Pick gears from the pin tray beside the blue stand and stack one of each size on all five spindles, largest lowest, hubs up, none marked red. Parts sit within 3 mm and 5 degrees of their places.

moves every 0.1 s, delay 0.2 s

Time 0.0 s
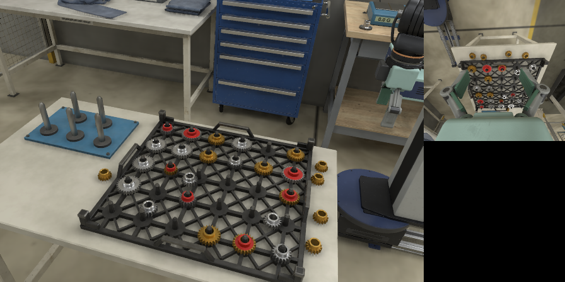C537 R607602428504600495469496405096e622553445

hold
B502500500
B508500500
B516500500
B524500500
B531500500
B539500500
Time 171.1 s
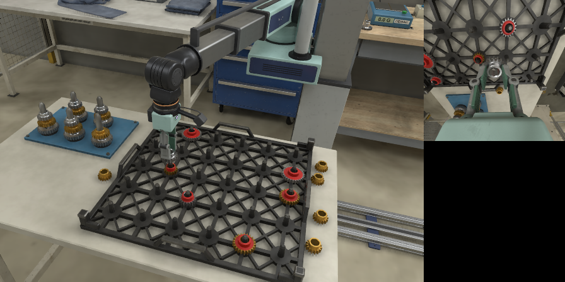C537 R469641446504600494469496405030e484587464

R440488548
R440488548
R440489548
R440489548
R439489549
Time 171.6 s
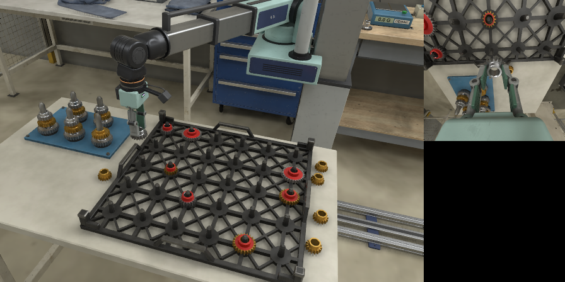C537 R445637465504600494469496405030e463583481

R439489549
R441492548
R444496544
R455506536
R467515526
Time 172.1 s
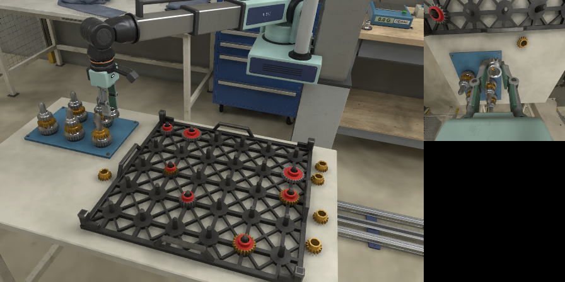C537 R422633484504600494469496405030e442580497

R481520516
R490522508
R497521503
R500520501
R500519500
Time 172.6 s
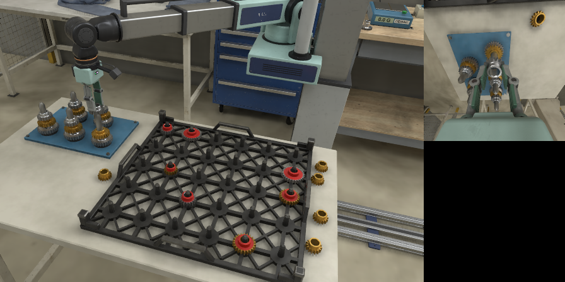C537 R413639491504600494469496405030e434586503

R500520500
R500526500
R501531500
R501528500
R500522500
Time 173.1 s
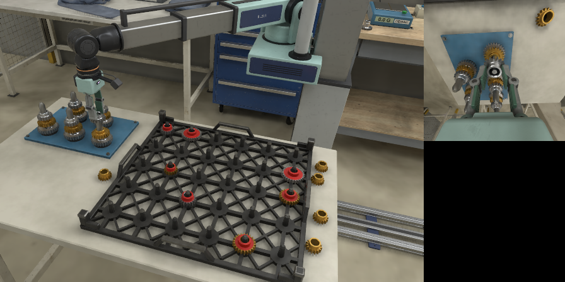C537 R413648490504600494469496405030e434594503

R500513500
hold
hold
hold
R500500500
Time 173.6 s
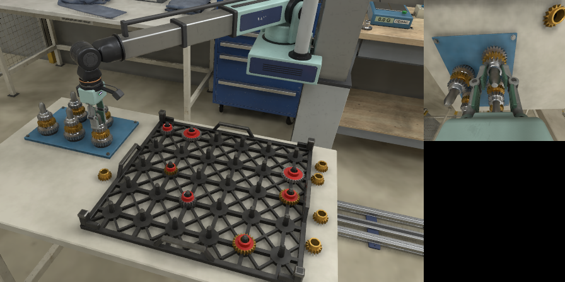C537 R413655490504600494469496405030e434599503

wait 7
R500500500500500500515
hold
hold
hold
hold
hold
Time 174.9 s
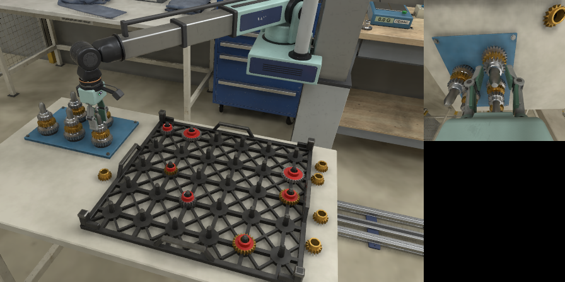C537 R413655491504600494469496405045e434599503

R500499500
R500494500
R500486500
R500472500
R500461499
R502459494
R504464485
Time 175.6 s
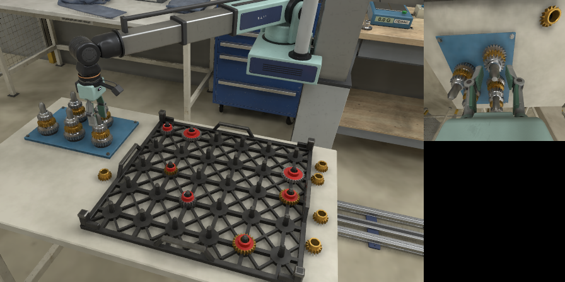C537 R413648490504600494469496405046e434593503

R509474469
R513486454
R516501444
R517516440
R517532441
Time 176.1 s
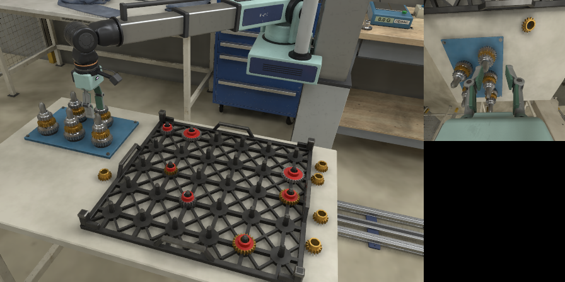C537 R417639476504600494469496405045e437584492

R516542443
R515547449
R514545456
R511536466
R508525477
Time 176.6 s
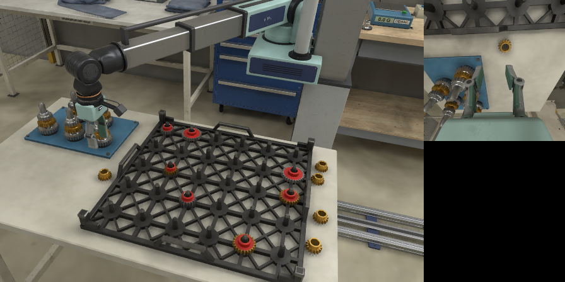C537 R423653457504600495469496405045e442598472

R504514487
hold
hold
hold
R500501500500500500495
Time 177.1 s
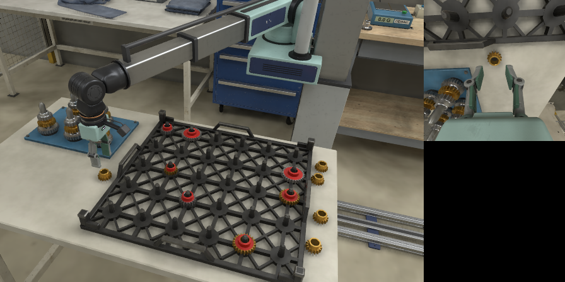C537 R425660451504600494469496405045e443603466

R500505500
R499511500
R497520500501500499506
R495529500
R495533501501500498500
R497533501
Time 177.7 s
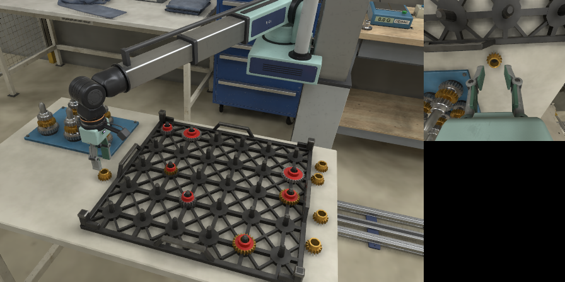C537 R424666451504600495469497405041e442608466

R499526501
R500518500
hold
R500505500
hold
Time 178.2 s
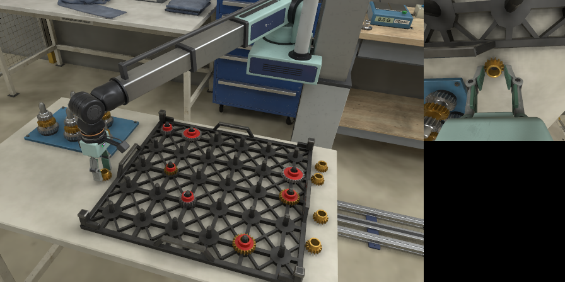C537 R423675451506600496469498405041e441617466

R500500500501500500475
hold
R500500500
hold
R500499500
